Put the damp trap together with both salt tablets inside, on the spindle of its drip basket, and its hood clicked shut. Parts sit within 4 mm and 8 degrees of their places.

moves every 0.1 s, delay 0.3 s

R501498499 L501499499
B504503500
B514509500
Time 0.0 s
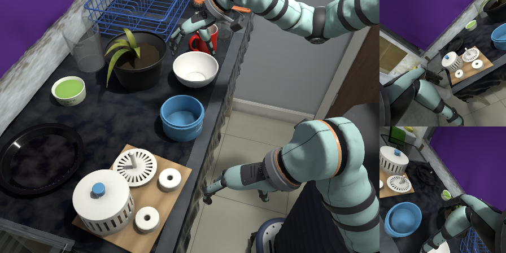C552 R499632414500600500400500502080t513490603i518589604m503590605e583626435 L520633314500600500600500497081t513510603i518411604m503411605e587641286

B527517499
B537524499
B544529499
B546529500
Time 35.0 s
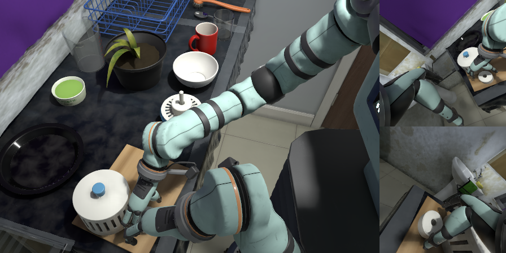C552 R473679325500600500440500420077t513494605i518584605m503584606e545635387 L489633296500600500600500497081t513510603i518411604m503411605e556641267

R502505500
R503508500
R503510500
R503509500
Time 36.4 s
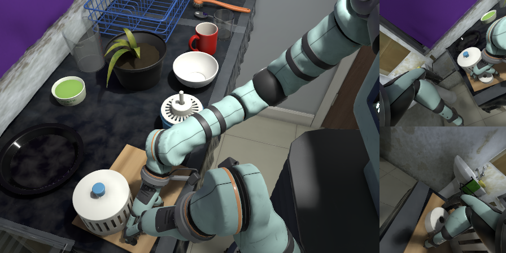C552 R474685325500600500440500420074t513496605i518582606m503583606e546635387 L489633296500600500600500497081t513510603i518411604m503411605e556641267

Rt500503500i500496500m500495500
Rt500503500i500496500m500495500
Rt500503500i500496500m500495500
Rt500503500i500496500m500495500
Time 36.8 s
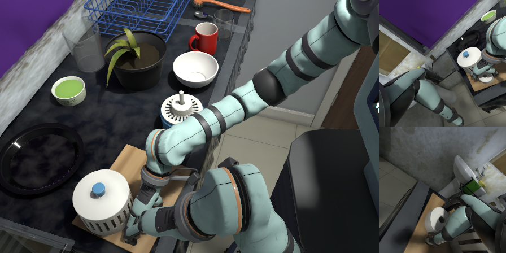C552 R474685325500600500440500420062t513502605i518576606m503577606e546635387 L489633296500600500600500497081t513510603i518411604m503411605e556641267

Rt500503500i500496500m500495500
Rt500498500i500496500m500500499
Rt500502500i500499500m500499500
Rt500511500i500495500m500497500
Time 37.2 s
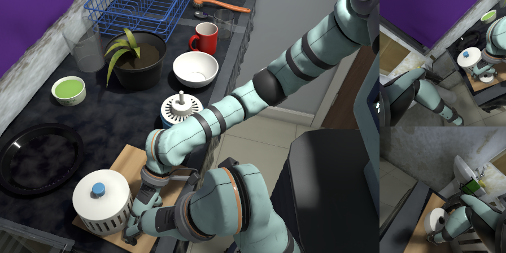C552 R474685325500600500440500420054t513505605i518571606m503571606e546635387 L489633296500600500600500497081t513510603i518411604m503411605e556641267

Rt501519498i500491499m500494499
Rt501520498i499489499m500493499
Rt501520497i499487498m500491498
hold
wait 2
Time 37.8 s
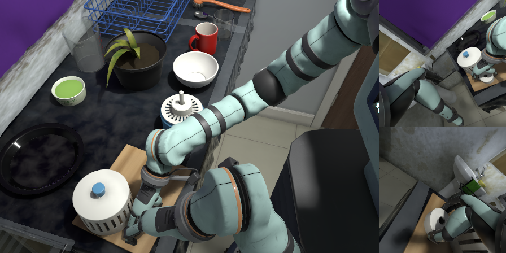C552 R474685325500600500440500420050t513507605i518569605m503570605e546636387 L489633296500600500600500497081t513510603i518411604m503411605e556641267

R501494499
R501489499
R500483499
R501480500
R502477502
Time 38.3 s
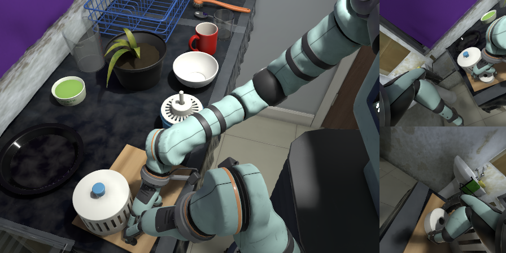C552 R474684325500600500440500420050t513506604i518569605m503570605e546635387 L489633296500600500600500497081t513510603i518411604m503411605e556641267

R502475504e499498504
R502472506
R503470507
R503469510500503500500
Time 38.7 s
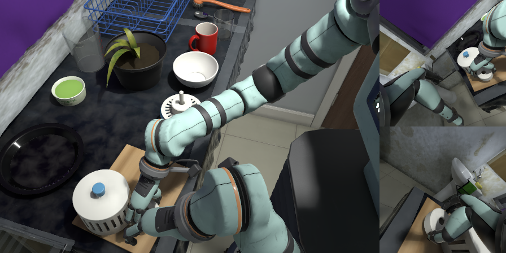C552 R474676326500600500440500420050t513506604i518569605m503570605e545635389 L489633296500600500600500497081t513510603i518411604m503411605e556641267

R503468514500506500500
R503468518500509499500
R504469521500510499500t500520498m501492499
R506471526500511500500
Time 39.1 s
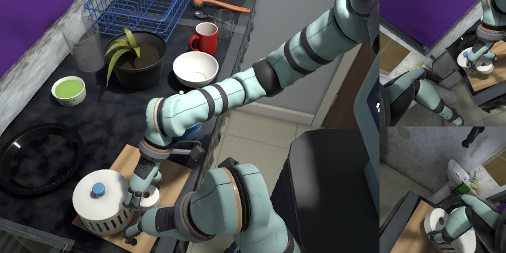C552 R475663330499600500438500422050t513506604i518569605m503570605e545633392 L489633296500600500600500497081t513510603i518411604m503411605e556641267

R509474530500512500500
R511478532500512500500e512499517
R511482534500512500500e514500517
R510487537500512499500e516498519
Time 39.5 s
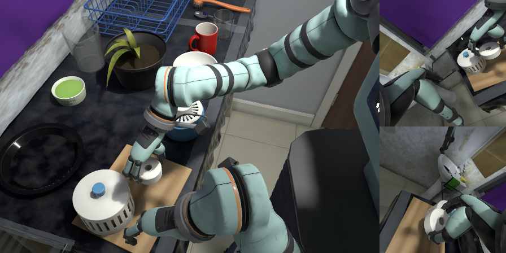C552 R477650340500600500426499432050t513506604i518568605m503570605e546632399 L489633296500600500600500497081t513510603i518411604m503411605e556641267

R509491539501512499500
R510493540501512500500
R512495539500512500500
R513496538500511500500
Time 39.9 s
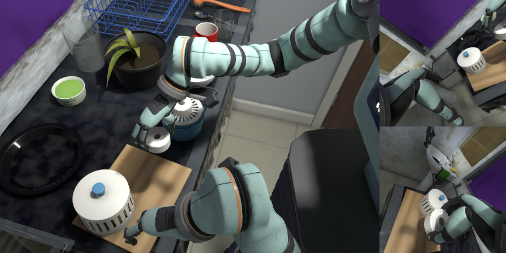C552 R481644356500600499415499447050t513506604i518568605m503570605e552631408 L489633296500600500600500497081t513510603i518411604m503411605e556641267

R513497538501511499500e523498515
R512498537501511499500
R510499535501510500500
R508500533501510500500
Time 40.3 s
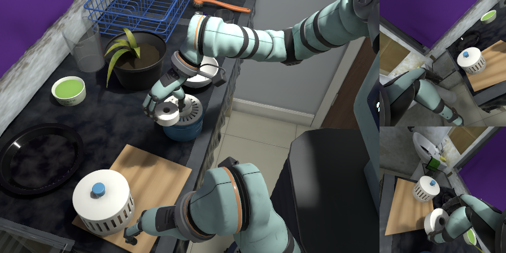C552 R484642372499600499408499461050t513506604i518568605m503570605e562630417 L489633296500600500600500497081t513510603i518411604m503411605e556641267

R508501530500509500500
R507504526500508500500
R506506522501507500500
R505507517e512502498
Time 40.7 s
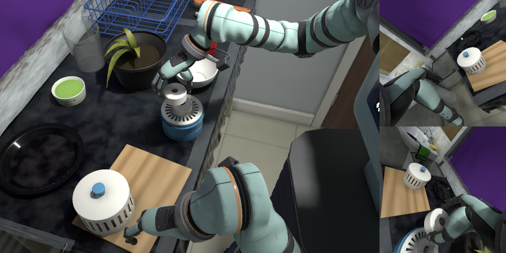C552 R488642388500600500403500476050t513506604i518568605m503570605e572628423 L489633296500600500600500497081t513510603i518411604m503411605e556641267

R504508513
R503509508
R502508505
R501504502
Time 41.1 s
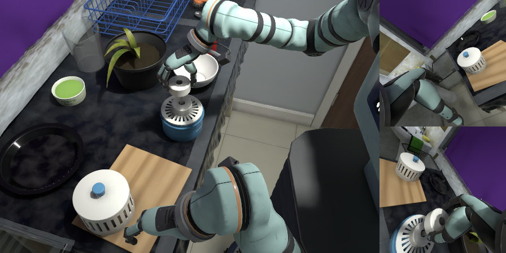C552 R491646399500600500401500485050t513506604i518568605m503570605e578628424 L489633296500600500600500497081t513510603i518411604m503411605e556641267

hold
hold
hold
hold
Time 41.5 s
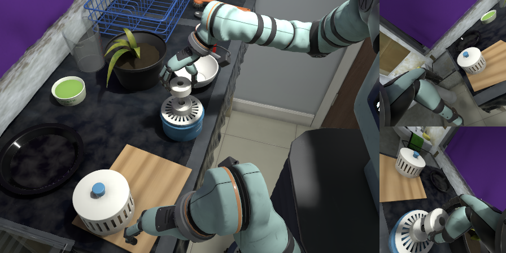C552 R491650401500600500401500485050t513506604i518568605m503570605e581628423 L489633296500600500600500497081t513510603i518411604m503411605e556641267

R502498499
R504499500
R503500500
R502500499
R502501499
R502502499t502521498
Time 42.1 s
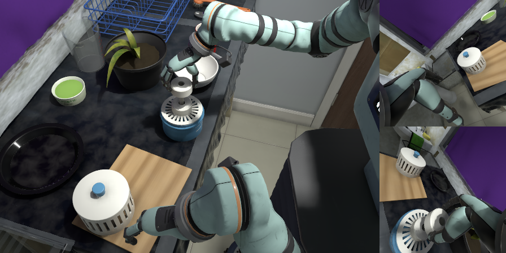C552 R492650402500600500401500485050t513506604i518568605m503570605e582628423 L489633296500600500600500497081t513510603i518411604m503411605e556641267

R501503499
R501503499
R501504499
R501503500
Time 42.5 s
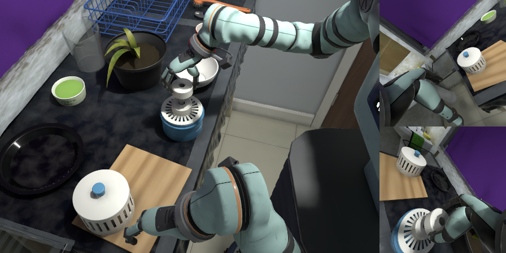C552 R492651401500600500401500485050t513506604i518568605m503570605e583629423 L489633296500600500600500497081t513510603i518411604m503411605e556641267

R501501500
hold
hold
R501501499
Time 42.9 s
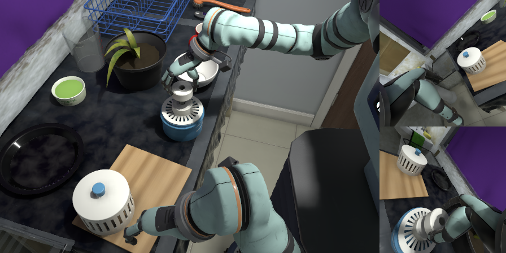C552 R492654402500600500401500485050t513506604i518569605m503570605e583629422 L489633296500600500600500497081t513510603i518411604m503411605e556641267

R501504499
R501507499
R501509498
R501510498
R500510499
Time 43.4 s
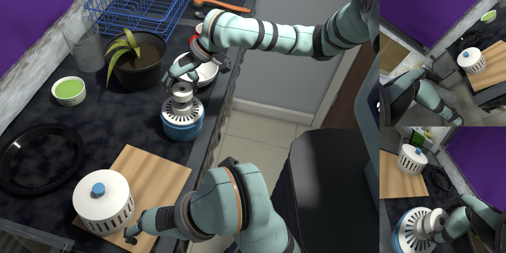C552 R492655402500600500401500485050t513506604i518569605m503570605e584630422 L489633296500600500600500497081t513510603i518411604m503411605e556641267

R500507500
R501504499
R501501499
R501500499
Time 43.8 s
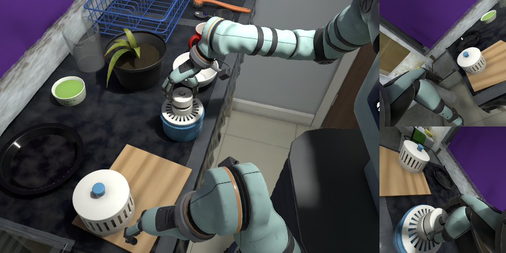C552 R492660402500600500401500485050t514506604i518569605m503570605e585631420 L489633296500600500600500497081t513510603i518411604m503411605e556641267

hold
hold
Rt500515499i500491499m500494499
Rt500505500i500497500m500498500
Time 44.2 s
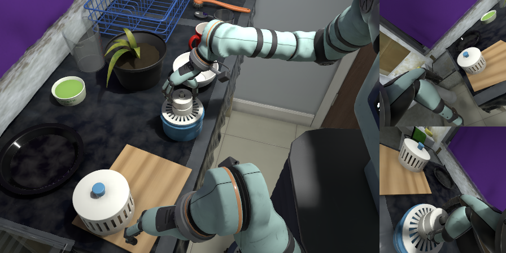C552 R492661402500600500401500485050t513506604i518568605m503570605e585631419 L489633296500600500600500497081t513510603i518411604m503411605e556641267

Rt500499500i500501500m500501500
Rt500499500i500501500m500501500
Rt500499500i500502500m500502500
Rt500498500i500502500m500503500
Rt500495500i500507500m500506500
Rt500490500i500512500m500511500
Rt499491500i500512500m500511500
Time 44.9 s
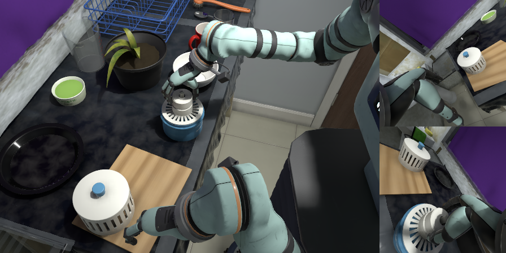C552 R492662402500600500401500485054t514504604i518570605m503571605e585632419 L489633296500600500600500497081t513510603i518411604m503411605e556641267

hold
hold
hold
Rt500501500
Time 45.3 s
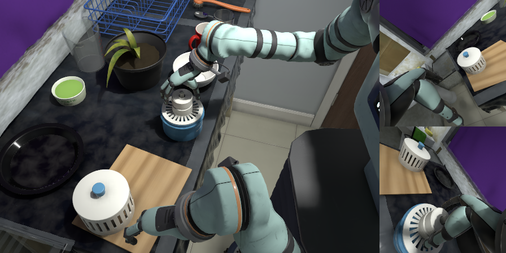C552 R492662402500600500401500485076t513494605i518584605m503583605e585632419 L489633296500600500600500497081t513510603i518411604m503411605e556641267

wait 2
R500494499
R500489499
R501484499e497499502
R502481499
R502477498
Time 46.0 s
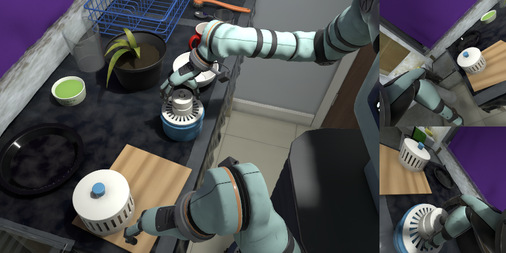C552 R492661402500600500401500485078t513494604i518585605m503585605e585631420 L489633296500600500600500497081t513510603i518411604m503411605e556641267

R500475498
R497474495500499500500
R494475490500498500500
R489482481500498500500
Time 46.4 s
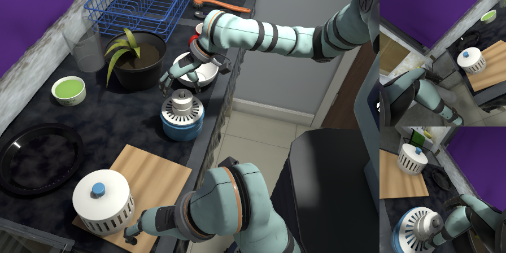C552 R492655402500600500401500485078t513494604i518585605m503585605e583630422 L489633296500600500600500497081t513510603i518411604m503411605e556641267

R483489474500497500500t500503500i500497500m500497500
R481494471500497500500t500509500i500491500m500492500
R481497469500497500500t500512500i500488500m500488500e471506485
R480498467499497500500t500511500i500489500m500488500e471507481
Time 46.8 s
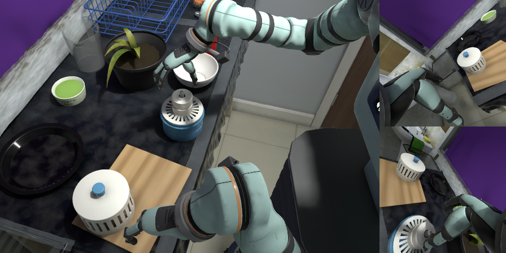C552 R489644397500600500401500483078t513494604i518585605m503585605e576627424 L489633296500600500600500497081t513510603i518411604m503411605e556641267

R480499467500497500500t500504500i500497500m500498500
R480499466500497501500t500501500i500499500m500499500
R479498466500497501500t500502500i500498500m500499500
R480497466500497500500t500510500i499493500m500495500
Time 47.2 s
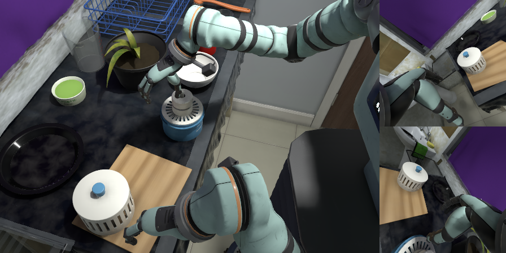C552 R480643384500600500402500478055t513506605i518573605m503573605e563629418 L489633296500600500600500497081t513510603i518411604m503411605e556641267

R481497465500497500500t500500499i499500500m500499500
R481497465500497501500t500507499i500495499m500497499
R481497465499497501500t500497500i500501500m500499500
R481498467
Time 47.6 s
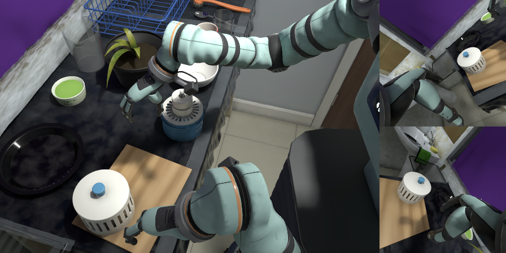C552 R471643369501600500403501474048t513509605i518570605m503571605e551630409 L489633296500600500600500497081t513510603i518411604m503411605e556641267

R480500469500498501500
R480502471500497501500i500501500
R481504472500497501500
R483505473500498501500
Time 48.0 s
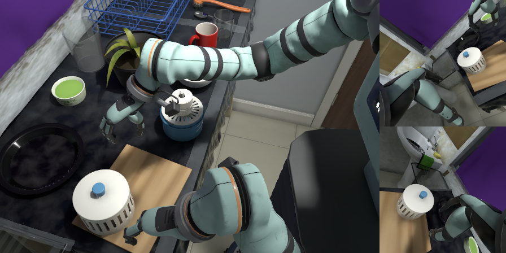C552 R462643354500600500405500470045t513511604i517568605m503569605e540628399 L489633296500600500600500497081t513510603i518411604m503411605e556641267

R486507475499498500500
R489509480
R491510484500499501500
R492511488
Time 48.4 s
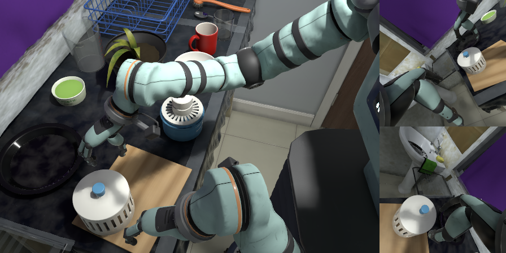C552 R454645341500600501406500467047t513509605i517569605m503569605e532625390 L489633296500600500600500497081t513510603i518411604m503411605e556641267

R494513491
R497512495
R499509498
R500504500
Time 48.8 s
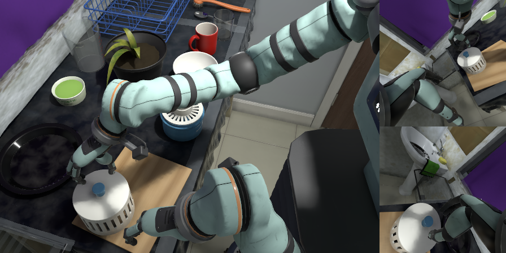C552 R449651333500600501406500465047t513509605i517569605m503569605e529623384 L489633296500600500600500497081t513510603i518411604m503411605e556641267

R501500500
hold
hold
R501502500t500501500
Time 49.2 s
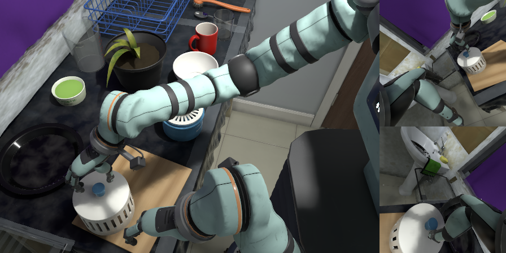C552 R448655332500600500406500465047t513509605i517569605m503569605e529623383 L489633296500600500600500497081t513510603i518411604m503411605e556641267

R502506500t500506500i500497500m500498500
R502508500t500502500i500498500
R501510500t500507500i500495500m500497500
R501511499t500499500i501500500m500499500
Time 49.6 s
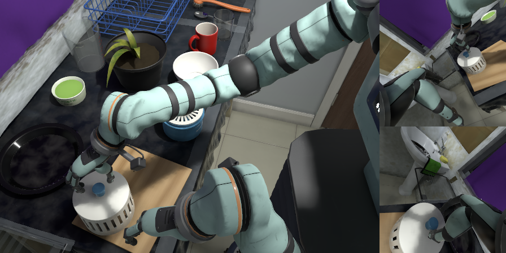C552 R448656332500600500406500465047t513510605i517569605m503569605e529623383 L489633296500600500600500497081t513510603i518411604m503411605e556641267

R502510499t500498500i500501500
R502508499i500502500m500501500
R501506500
R501503500
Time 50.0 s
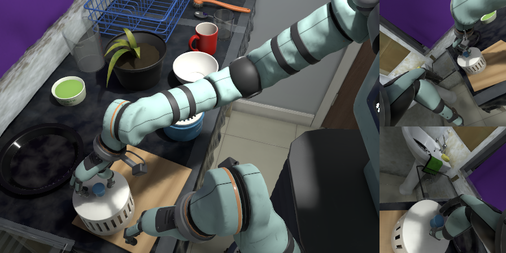C552 R448661332500600500406500465039t513514605i518566605m503567605e530624382 L489633296500600500600500497081t513510603i518411604m503411605e556641267

R501500500
hold
Rt500503500i500497500m500497500
Rt500505500i500495500m500495500
Ri500495500
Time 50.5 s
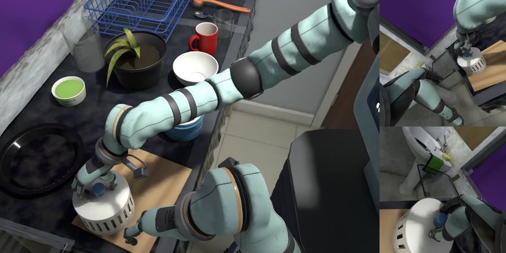C552 R448664332500600500406500465043t513511605i518567605m503567605e530625382 L489633296500600500600500497081t513510603i518411604m503411605e556641267

Rt500505500i500495500m500495500
Rt500505500i500495500m500495500
Rt500505500i500494500m500495500
Rt500505500i500494500m500495500
Rt500506500i500494500m500495500
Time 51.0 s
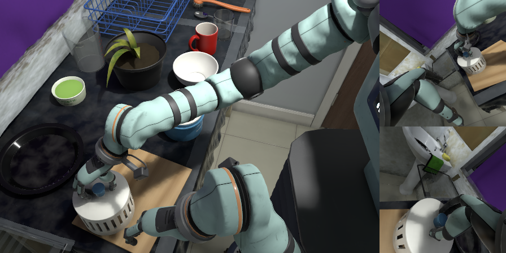C552 R448664332500600500406500465037t513513605i518564606m503562605e530625382 L489633296500600500600500497081t513510603i518411604m503411605e556641267

Rt500506499i500493499m500495500
Rt500507499i500493499m500495500
Rt500507500i500494500m500495500
Rt500506500i500499500m501500500
